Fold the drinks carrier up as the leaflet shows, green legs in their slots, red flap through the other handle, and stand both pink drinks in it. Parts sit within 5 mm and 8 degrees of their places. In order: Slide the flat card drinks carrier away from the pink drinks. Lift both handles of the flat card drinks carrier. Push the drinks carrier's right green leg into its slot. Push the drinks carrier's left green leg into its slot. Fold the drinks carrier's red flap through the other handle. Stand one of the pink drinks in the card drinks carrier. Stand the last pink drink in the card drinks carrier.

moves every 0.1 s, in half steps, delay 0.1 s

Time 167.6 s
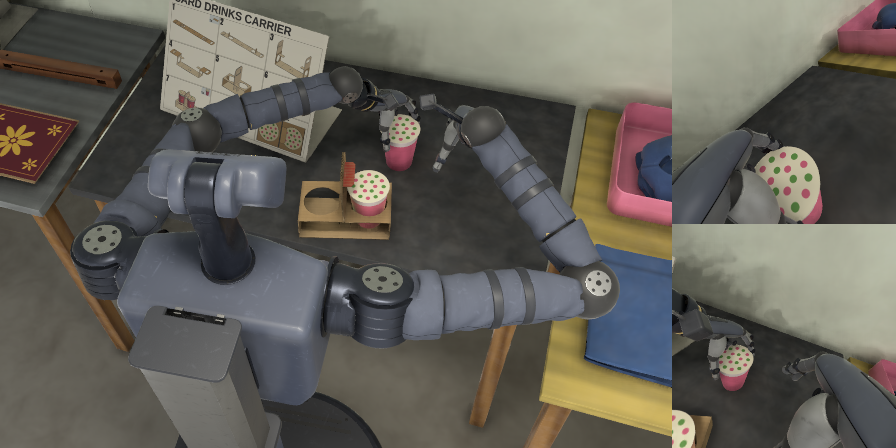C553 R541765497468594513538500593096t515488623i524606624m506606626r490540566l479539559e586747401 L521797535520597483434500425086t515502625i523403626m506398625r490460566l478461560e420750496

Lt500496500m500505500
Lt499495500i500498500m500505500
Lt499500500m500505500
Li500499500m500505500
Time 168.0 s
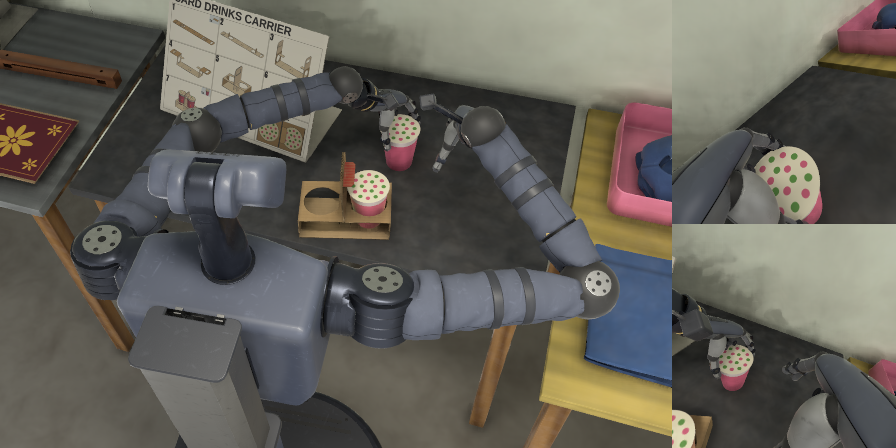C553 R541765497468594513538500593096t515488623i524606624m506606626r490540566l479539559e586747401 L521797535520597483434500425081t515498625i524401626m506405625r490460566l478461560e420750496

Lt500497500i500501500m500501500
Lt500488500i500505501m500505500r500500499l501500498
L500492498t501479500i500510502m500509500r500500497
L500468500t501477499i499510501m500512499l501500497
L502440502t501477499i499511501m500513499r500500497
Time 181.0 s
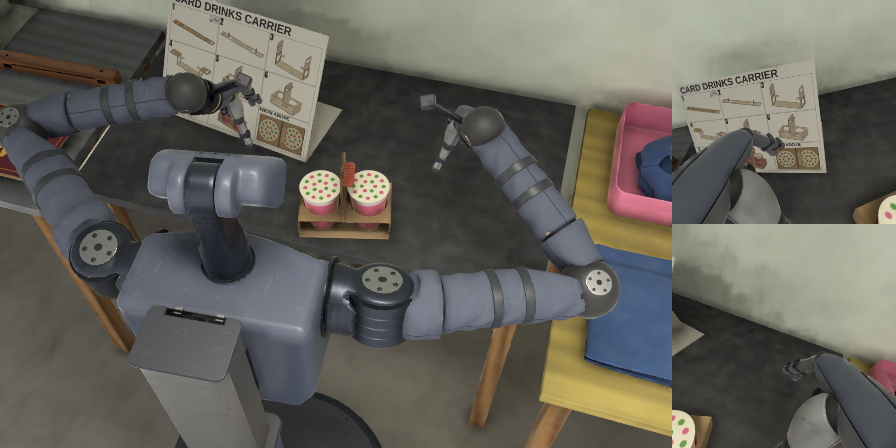C553 R541765497468594513538500593096t515488623i524606624m506606626r490540566l479539559e586746401 L443764517534594498496500400096t515512623i524394624m507393626r490460566l479461559e345731483

hold
hold
hold
hold
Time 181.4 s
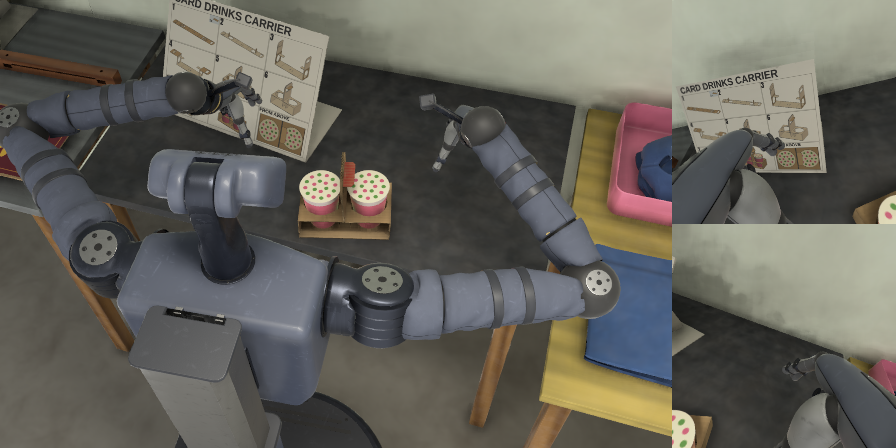C553 R541765497468594513538500593096t515488623i524606624m506606626r490540566l479539559e586746401 L443764517534594498496500400096t515512623i524394624m507393626r490460566l479461559e345731483

hold
hold
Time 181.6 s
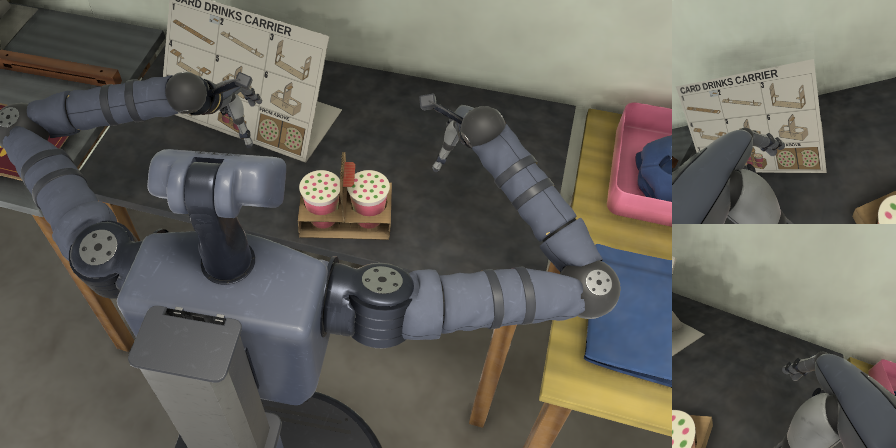C553 R541765497468594513538500593096t515488623i524606624m506606626r490540566l479539559e586746401 L443764517534594498496500400096t515512623i524394624m507393626r490460566l479461559e345731483

hold
hold
hold
hold
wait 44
done
